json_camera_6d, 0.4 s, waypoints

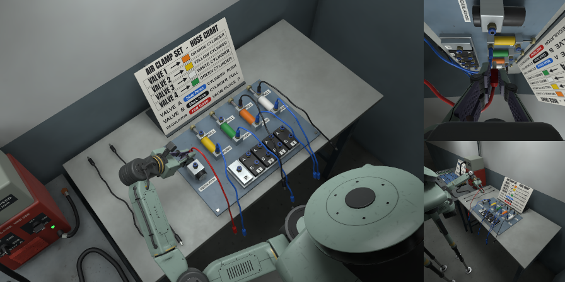R -84 48 1356, 58 -18 80, -68 -65 35, 14. Base. Camera 2236, -5 -49 -87
{"arm": {"position": [-0.084, 0.048, 1.356], "rotation": [-0.454, 0.742, 0.493, -0.680, -0.647, 0.346], "gripper": 0.014}, "base": [0.000, 0.000, 0.000]}

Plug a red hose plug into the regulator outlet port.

{"arm": {"position": [-0.076, 0.074, 1.411], "rotation": [-0.409, 0.766, 0.496, -0.689, -0.615, 0.382], "gripper": 0.000}, "base": [0.000, 0.000, 0.000]}
